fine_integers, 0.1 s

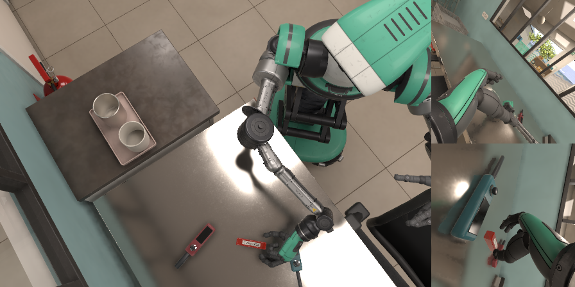R 703 -153 -2, 3 -78 -62, 100 3 0, 52, tips 15 14 124, 24 80 125, 6 80 125, -10 41 66, -22 39 59. L 522 144 281, 35 -92 -18, -93 -36 2, 96, tips 15 12 123, 21 -106 124, 4 -106 125, -13 -107 122, -28 -104 102. Camera 705 -310 1194, -25 -6 -97, -19 98 -1
70317,-15254,-176,16526,17084,-7930,5168,1522,1360,12422,2416,8032,12520,576,8023,12545,-990,4054,6591,-2156,3935,5932,52182,14444,28069,16331,-11013,13523,9600,1507,1197,12309,2110,-10565,12424,398,-10618,12530,-1255,-10691,12154,-2811,-10438,10221

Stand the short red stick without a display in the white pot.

70388,-15581,-1969,16522,17102,-7918,4397,1523,1910,12422,2416,7482,12520,676,7423,12545,-992,4054,6576,-2134,3937,5944,52189,14437,28087,16331,-11013,13523,9600,1504,1196,12309,2112,-10563,12425,398,-10616,12531,-1257,-10692,12153,-2812,-10437,10222
